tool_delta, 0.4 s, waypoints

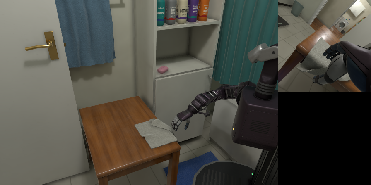R 227 753 902, -21 97 -9, -89 -23 -38, 59, tips 13 3 104, 18 75 105, 3 75 106, -10 76 102, -23 77 91. Camera 1299, -1 49 87, 100 2 0

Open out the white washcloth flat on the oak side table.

R465577496522495548501t500500500i500500500m500501500r500500500l500500500
